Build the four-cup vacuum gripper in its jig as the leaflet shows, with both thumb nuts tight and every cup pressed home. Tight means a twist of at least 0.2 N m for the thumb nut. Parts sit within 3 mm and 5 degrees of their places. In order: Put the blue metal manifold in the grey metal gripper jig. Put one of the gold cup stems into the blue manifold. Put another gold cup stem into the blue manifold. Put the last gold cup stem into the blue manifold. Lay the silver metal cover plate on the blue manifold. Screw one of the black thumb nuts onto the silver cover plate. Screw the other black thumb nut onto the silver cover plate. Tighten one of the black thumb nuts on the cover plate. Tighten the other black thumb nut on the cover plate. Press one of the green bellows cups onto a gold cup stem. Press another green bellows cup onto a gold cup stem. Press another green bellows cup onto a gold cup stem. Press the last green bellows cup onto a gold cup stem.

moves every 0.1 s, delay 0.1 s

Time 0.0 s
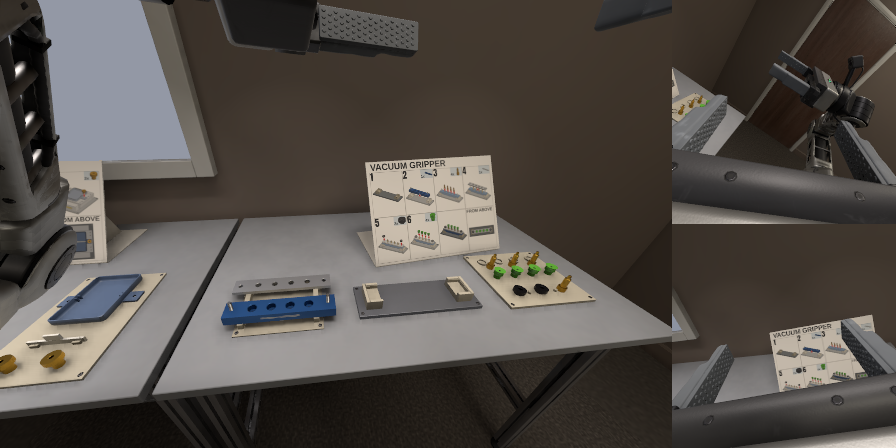C530 R567485311482507598598495519110e630529246 L520485293597507523524462411110e419533295

hold
B505500495
B518500482
B534499468
B544498459
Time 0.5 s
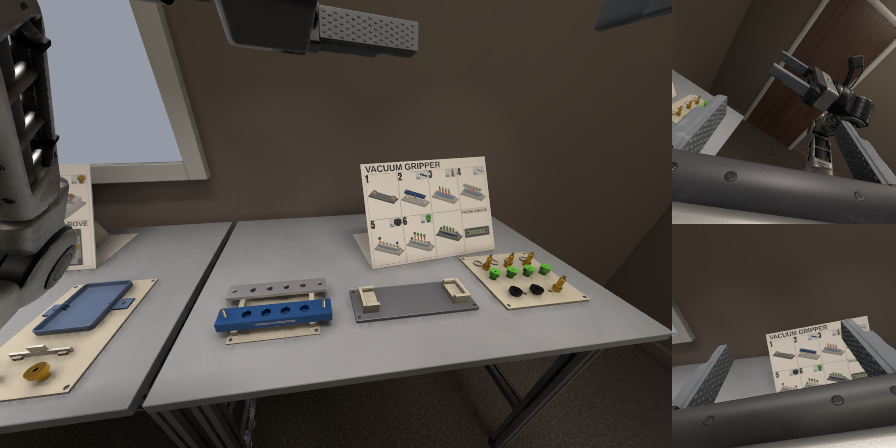C530 R567485311482506598598495519110e630530246 L520484293597507523524462411110e418533293

R501501503 L501501503 B543498460
B532499469
B515500485
R499499497 L499499497
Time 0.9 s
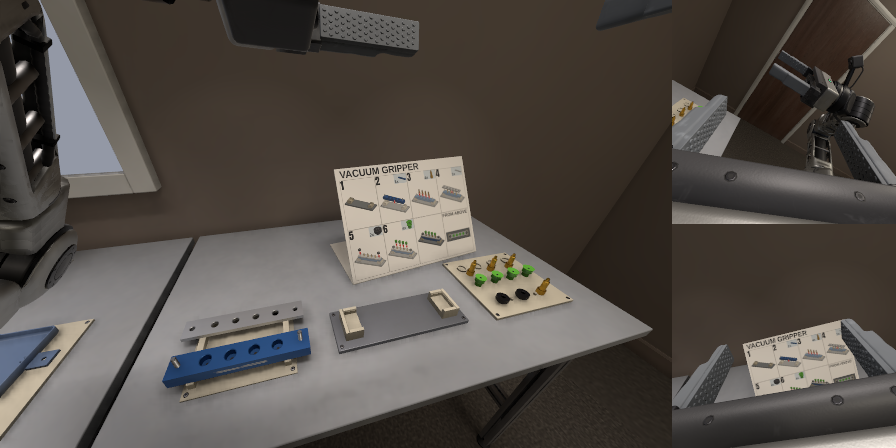C530 R567485311481507598598495519110e629530245 L520485293597507523524462411110e419533293

hold
hold
hold
hold
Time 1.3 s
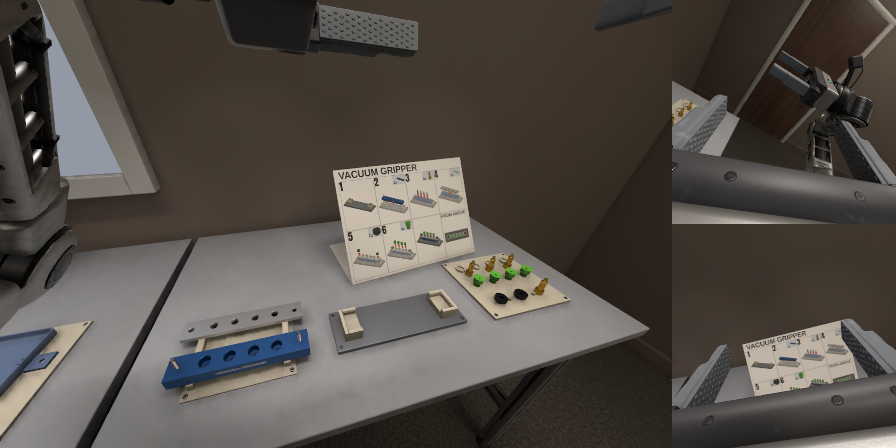C530 R567485311481507598598495519110e630529246 L520485293597507523524462411110e419533295

hold
L494510502500501503460
L488522504501501506460
L480534507501502509460
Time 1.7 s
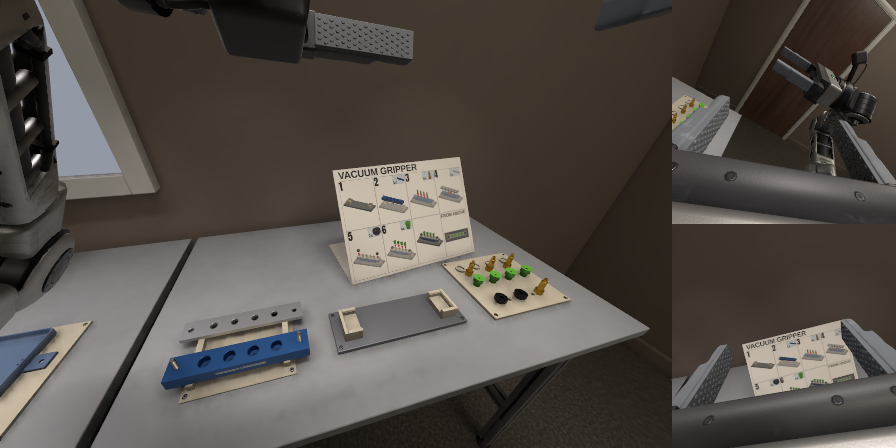C530 R567485311481507598598495519110e629529246 L518488294597510522524463410089e418534295

L475543508502503512486
L473547508502503513500
L473548508502503514500
L472548509501503514500
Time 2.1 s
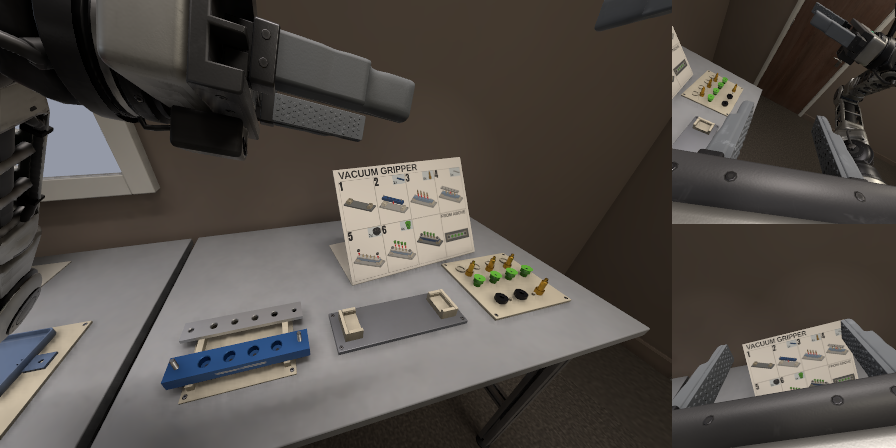C530 R567485311481507598598495519110e630529246 L508506297595525519527470409060e408544290

L472548509501503514500
L472548509502503513500
L472548509502502513500
L472548509501502514500
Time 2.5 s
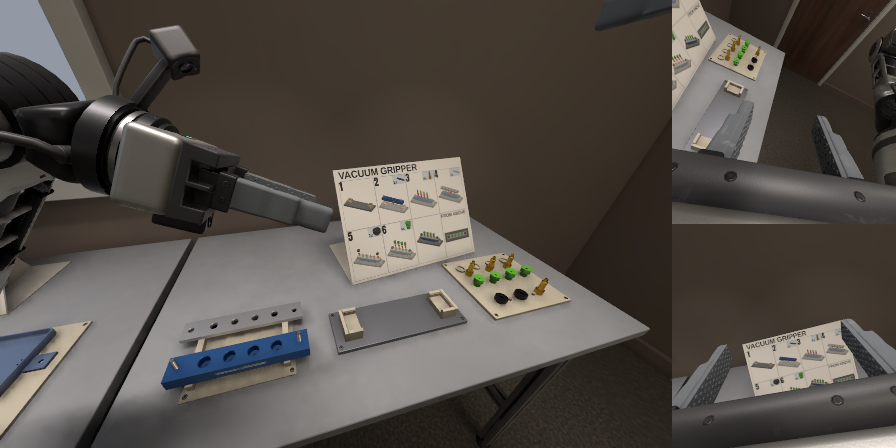C530 R567485311481507598598495519110e630529246 L496527301589543516528477407060e399553281

L471548509501503514500
L471548509502503514500
L471547509502503514500
L471547509501503514500
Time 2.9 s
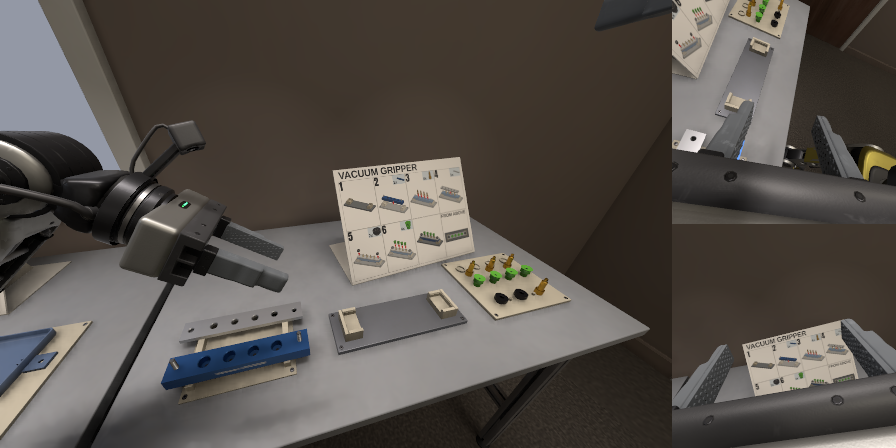C530 R567485311481507598598495519110e630529246 L483547305579560514528486405060e391559271

L471547510501502514500
L470548510502502514500
L470547509502503513500
L471546509502503513500
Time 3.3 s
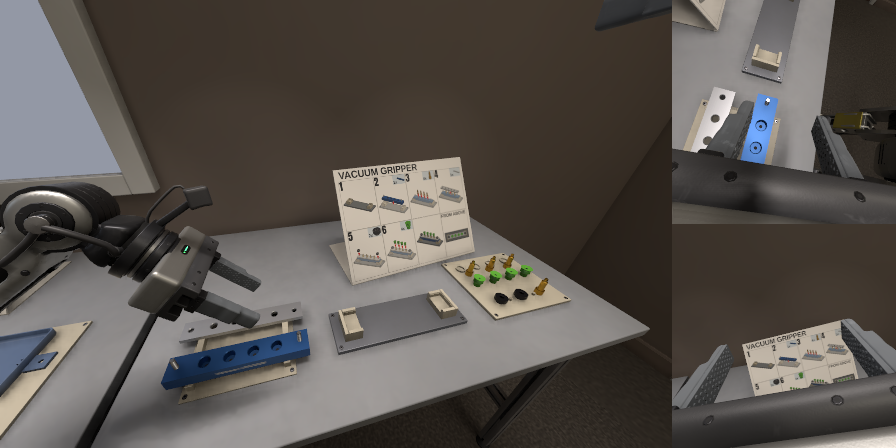C530 R567485311481507598598495519110e630529246 L471568309566574513526493404060e386562263

L472544509502502513500
L477536507501502511500
L484525505500501508500
L492512503
